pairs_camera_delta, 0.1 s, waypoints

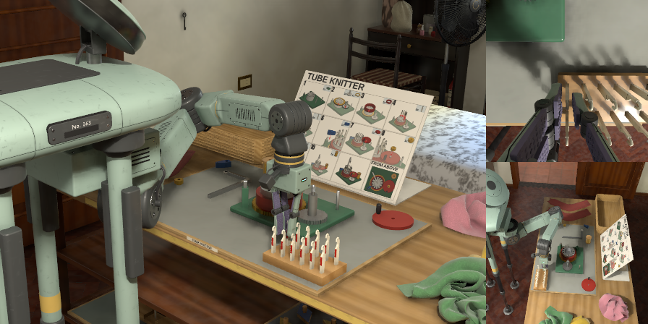R 96 140 1612, -1 94 35, 74 24 -63, 13. Base. Camera 763, 1 -94 -34

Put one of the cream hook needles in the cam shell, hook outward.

rotation rx=-0.1 ry=-0.1 rz=+0.0 grip=-13 | base forward=+1 left=+0 turn_left=+0.0
